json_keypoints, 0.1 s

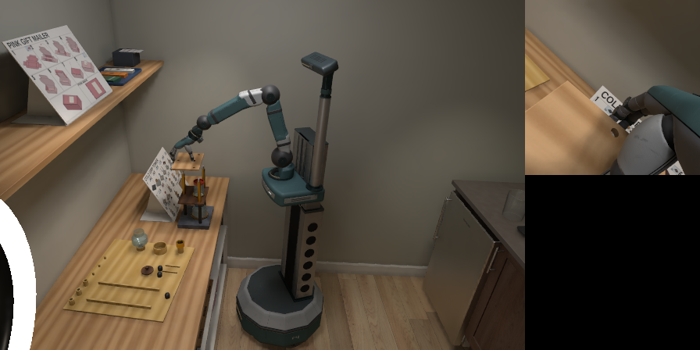R 562 -130 361, 1 3 -100, 95 -32 0, 81, tips 15 -5 125, 23 91 126, 6 91 126. Base. Camera 772 1716 1252, -30 -83 -47, -95 31 4
{"arm": {"points": [560.6, -132.9, 480.6, 513.9, -113.6, 360.6, 609.8, -145.7, 360.7], "thumb": [15.2, -4.8, 124.9], "index": [23.3, 91.3, 126.1], "middle": [5.5, 91.3, 125.7]}, "base": [0.0, 0.0, 0.000]}

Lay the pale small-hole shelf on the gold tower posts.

{"arm": {"points": [548.2, -126.9, 464.5, 508.6, -110.0, 344.6, 590.0, -137.4, 344.6], "thumb": [15.8, 20.4, 126.9], "index": [22.4, 75.6, 126.5], "middle": [5.2, 76.4, 124.5]}}
